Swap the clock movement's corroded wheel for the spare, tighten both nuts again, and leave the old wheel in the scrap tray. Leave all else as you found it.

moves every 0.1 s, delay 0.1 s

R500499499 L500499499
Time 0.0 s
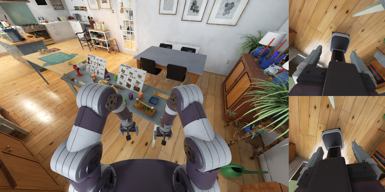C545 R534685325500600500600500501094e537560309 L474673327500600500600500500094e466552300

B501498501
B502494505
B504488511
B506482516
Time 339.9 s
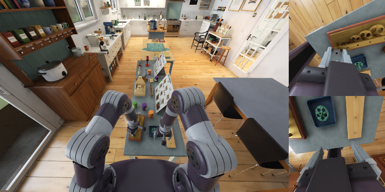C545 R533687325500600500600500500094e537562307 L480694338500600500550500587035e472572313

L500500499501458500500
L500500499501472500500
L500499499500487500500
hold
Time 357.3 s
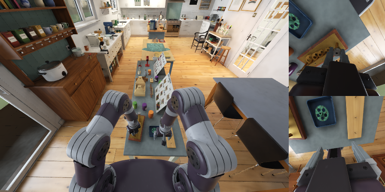C545 R533687325500600500600500500094e538562307 L480695338500600500412500452024e472572314

L500500499500536500500
L500500499500520500500
hold
L500500499500501500500
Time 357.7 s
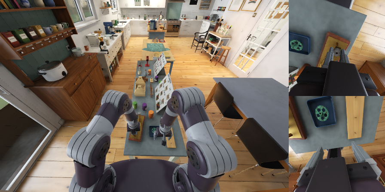C545 R533687325500600500600500500094e537562307 L480695338500600500400500494024e472572314

hold
L500500499500500500515
L500500499500500500511
hold
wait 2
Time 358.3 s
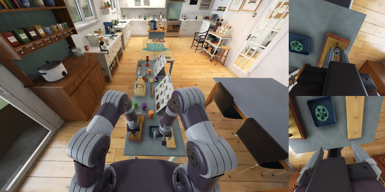C545 R533687325500600500600500500094e537562307 L480695338500600500400500495032e472572314

hold
L500499499500497500500
L500499499500486500500
L500499499500473500500
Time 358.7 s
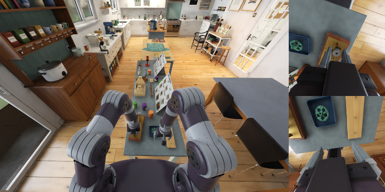C545 R533687325500600500600500500094e537562307 L480695338500600500400500490035e472573314

L499499499500458500500
L499499499500448500500
L500499499500444500500
L500499499500443500500
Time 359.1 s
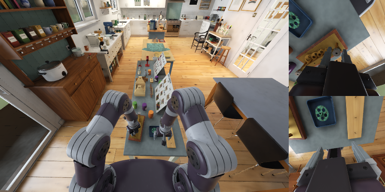C545 R533687325500600500600500500094e537562307 L480695338500600500426500433035e472573314

L500499499500443500500
L500499499500443500500
L500500499500443500500
L500500499500443500500
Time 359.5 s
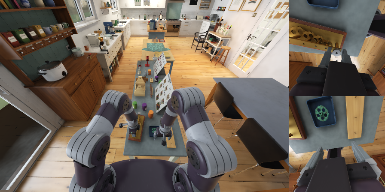C545 R533687325500600500600500500094e537562307 L480695338500600500501500400035e472572314

L499499499500443500500
L499499499500443500500
L500499499500443500500
L500499499500443500500
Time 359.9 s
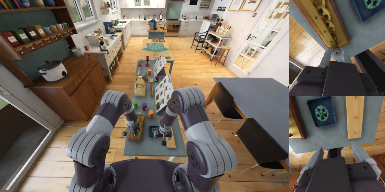C545 R533687325500600500600500500094e537562307 L480695338500600500575500434035e472572314

L500499499500443500500
L500500499500443500500
L500500499500443500500
L500499499500443500500
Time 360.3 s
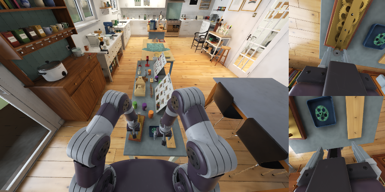C545 R533687325500600500600500500094e537562307 L480695338500600500599500511035e472573314

L500499499500443500500
L500499499500443500500
L500499499500443500500
L500499499500445500500
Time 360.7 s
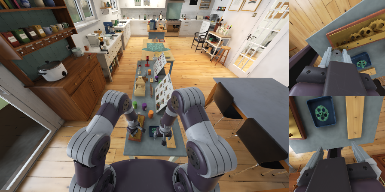C545 R533687325500600500600500500094e537562307 L480695338500600499559501581035e472573314

L500500499501453500500
L500500499501464500500
L500499499500479500500
hold
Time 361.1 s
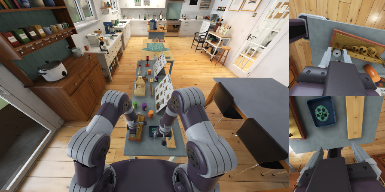C545 R533687325500600500600500500094e537562307 L480695338500600500500500600035e472573314

hold
L500499499500500500485
hold
hold
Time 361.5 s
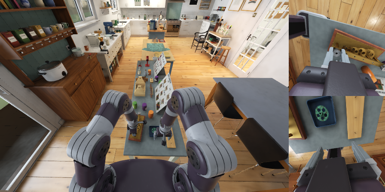C545 R533687325500600500600500500094e537562307 L480695338500600499497501600025e472573314

hold
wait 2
L500499499501514500500
L500499499500529500500
L500499499500543500500
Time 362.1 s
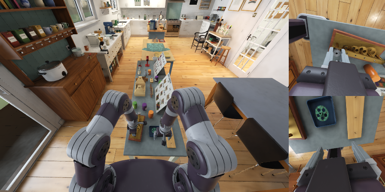C545 R533687325500600500600500500094e537562307 L480695338500600500511500599025e472573314

L499499499500552499500
L499499499500556500500
L499499499500556500500
L499499499500557500500
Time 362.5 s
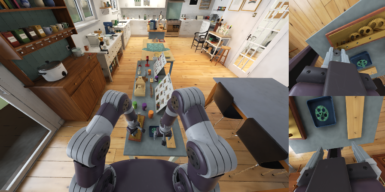C545 R533687325500600500600500500094e537562307 L480695338500600500576500565025e472573314

L499499499500557500500
L499499499500557500500
L499500499500557500500
L499500499500557500500
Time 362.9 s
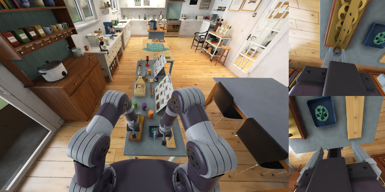C545 R533687325500600500600500500094e537562307 L480695338500600499599500487025e472573314

L499500499500557500500
L499500499500557500500
L499500499500557500500
L499500499500556500500
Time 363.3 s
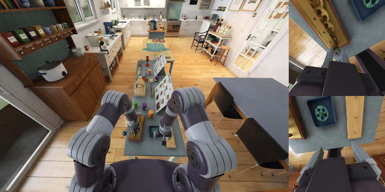C545 R533687325500600500600500500094e537562307 L480695338500600499565500424025e472573314

L499500499500557500500
L499500499500558500500
L499500499500557500500
L499500499500557500500
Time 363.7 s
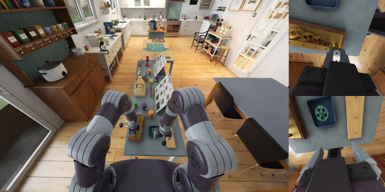C545 R533687325500600500600500500094e537562307 L480695338500600500477500403025e472573314

L499500499500557500500
L499500499500557500500
L499500499500555500500
L499500499500547500500
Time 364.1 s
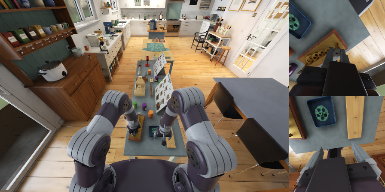C545 R533687325500600500600500500094e537562307 L480695338500600500412500452025e472573314

L499500499500536500500
L499500499500520500500
L499500499500507500500
hold
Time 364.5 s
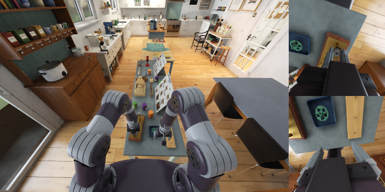C545 R533687325500600500600500500094e537562307 L480695338500600500400500494025e472573314

hold
L499500499500500500515
L499500499500500500510
hold
L500499500
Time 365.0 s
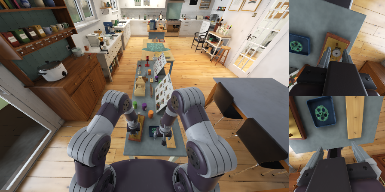C545 R533687325500600500600500500094e537562307 L480695338500600500400500494035e472573314

L501499500501498500500
L501498499501487500500
L500498499500473500500
L500498499500459499500
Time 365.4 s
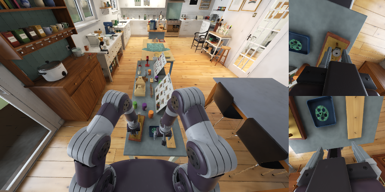C545 R533687325500600500600500500094e537562307 L480695338500600501401500487035e473573314

L500499499500450500500
L499499499500445500500
L500499499500444500500
L500499499500444500500
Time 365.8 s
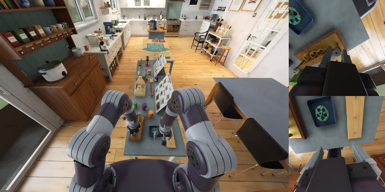C545 R533687325500600500600500500094e538562307 L480695338500600500432500427035e472572314

L500499499500444500500
L500499499500445500500
L500499499500445500500
L499500499500445500500
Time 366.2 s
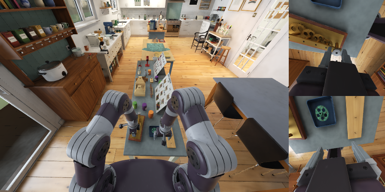C545 R533687325500600500600500500094e537562307 L480695338500600500507500400035e472572314

L499500499500444500500
L500499499500444500500
L500499499500444500500
L500499499500445500500
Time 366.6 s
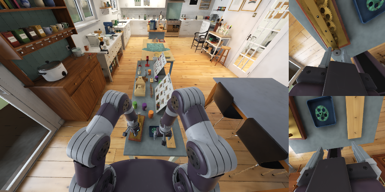C545 R533687325500600500600500500094e537562307 L480695338500600500578500437035e472573314

L500499499500445500500
L500499499500444500500
L500499499500445500500
L500500499500445500500
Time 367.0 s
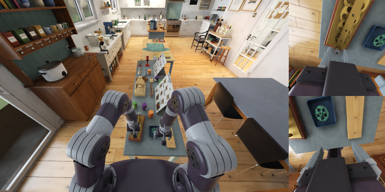C545 R533687325500600500600500500094e537562307 L480695338500600499599500514035e472573314

L500500499500444500500
L500499499501445500500
L500499499501445500500
L500499499500444500500
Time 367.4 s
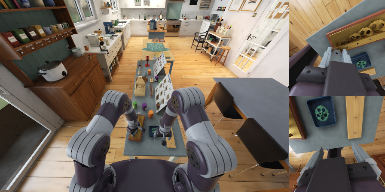C545 R533687325500600500600500500094e537562307 L480695338500600500558500581035e472573314

L500499499500445499500
L500499499501454500500
L500499499500465500500
L500499499500480500500
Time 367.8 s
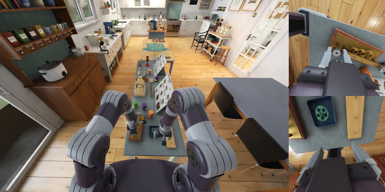C545 R533687325500600500600500500094e537562307 L480695338500600500485500599035e472572314

hold
hold
L500500499500501500486
hold
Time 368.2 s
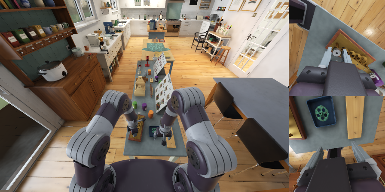C545 R533687325500600500600500500094e537562307 L480695338500600500468500595035e472572314

hold
hold
L500499499500500500496
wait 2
L500499499500508500500
L500499499500515500500
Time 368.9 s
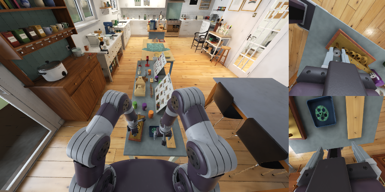C545 R533687325500600500600500500094e537562307 L480695338500600500470500595025e472572314

L500499499500518500500
L500499499500519500500
L500499499500519500500
L500499499500518500500
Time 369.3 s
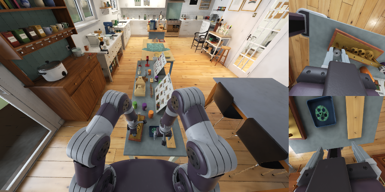C545 R533687325500600500600500500094e538562307 L480695338500600500496500600025e472572314

L500499499500514500500
L500499499500509500500
L500499499500506500500
L500499499500506500500
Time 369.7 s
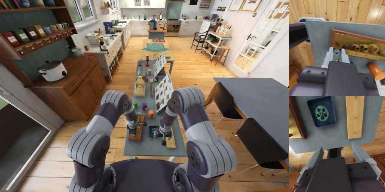C545 R533687325500600500600500500094e537562307 L480695338500600500515500599025e472573314

L500499499500506500500
L500499499500507500500
L500499499500512500500
L500499499500516500500
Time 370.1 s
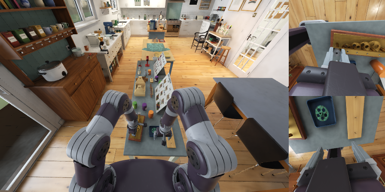C545 R533687325500600500600500500094e537562307 L480695338500600500525500597025e472573314

L500499499500518500500
L500499499500519500500
L500499499500519500500
L499499499500519500500
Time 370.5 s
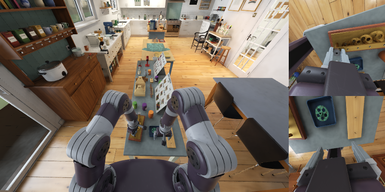C545 R533687325500600500600500500094e538562307 L480695338500600500550500587025e472573314

L499499499500519500500
L499499499500518500500
L500499499500518500500
L500499499500519500500
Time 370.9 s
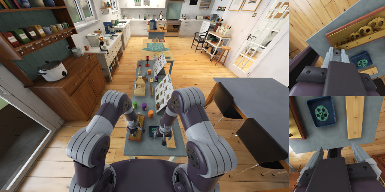C545 R533687325500600500600500500094e537562307 L480695338500600500572500570025e472573314

L500499499500519500500
L500499499500519500500
L500499499500519500500
L500499499500519500500
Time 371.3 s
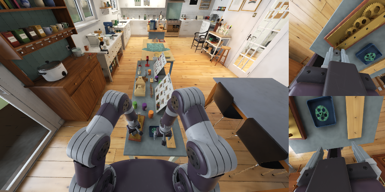C545 R533687325500600500600500500094e537562307 L480695338500600500588500547025e472573314

L500499499500518500500
L500499499500518500500
L500499499500519500500
L499499499500519500500
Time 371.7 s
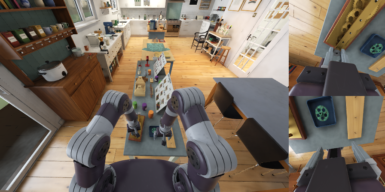C545 R533687325500600500600500500094e538562307 L480695338500600500598500521025e472573314

L499499499500519500500
L499499499500519500500
L499499499500519500500
L499499499500518500500
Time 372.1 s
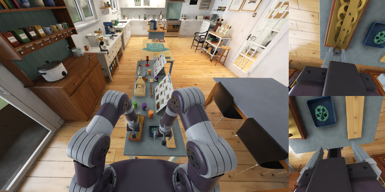C545 R533687325500600500600500500094e537562307 L480695338500600500600500493025e472573314

L499499499500518500500
L499499499500519500500
L499499499500519500500
L499499499500519500500
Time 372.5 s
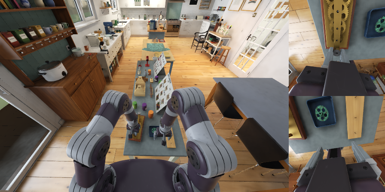C545 R533687325500600500600500500094e537562307 L480695338500600500594500466025e472573314

L499499499500519500500
L499499499500519500500
L499499499500518500500
L499499499500518500500
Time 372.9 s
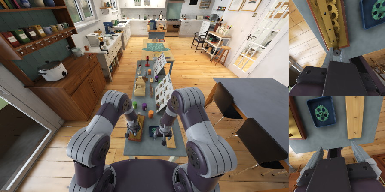C545 R533687325500600500600500500094e537562307 L480695338500600500581500441025e472573314

L499499499500519500500
L499499499500519500500
L499499499500519500500
L499499499500518500500
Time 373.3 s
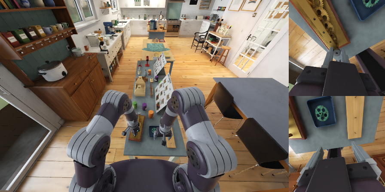C545 R533687325500600500600500500094e537562307 L480695338500600500561500421025e472573314

L500499499500518500500
L500499500500519500500
L500499500501519500500
L500499499501518500500
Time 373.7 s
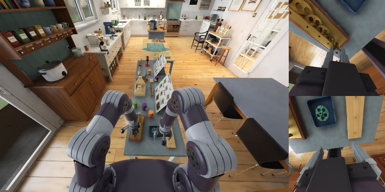C545 R534687325500600500600500500094e538562307 L480695338500600499538500407024e472573314

L500499499500495500500
hold
hold
hold
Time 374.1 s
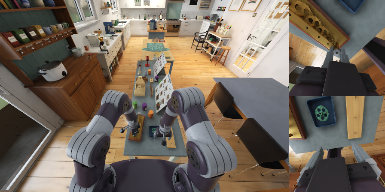C545 R533687325500600500600500500094e537562307 L480695338500600500538500408024e472573314

hold
L500499499500500500490
hold
hold
hold
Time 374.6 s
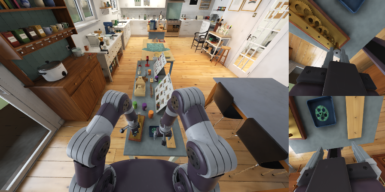C545 R533687325500600500600500500094e537562307 L480695338499600500538500408024e472573314

L500499499500501500500
L500499499500503500500
L500499499500504500500
L500499499500504500500
L500499499500505500500
